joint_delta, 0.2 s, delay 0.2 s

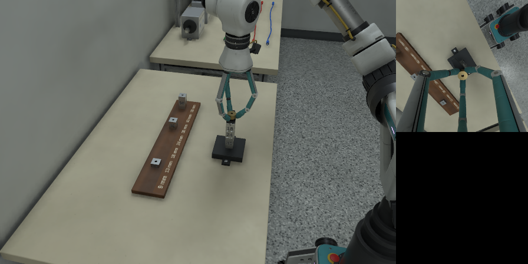R joints 149 28 -119 98 -51 83 119, 509 -39 133, 0 1 -100, -46 89 1, 17, tips 0 -12 198, 14 6 199, -14 10 199. Torso joints 180. Base. Camera 433 732 667, 17 -77 -61, -98 -22 0

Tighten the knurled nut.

R500499500499500499501505t500497500i502502500m498502500 B500500500
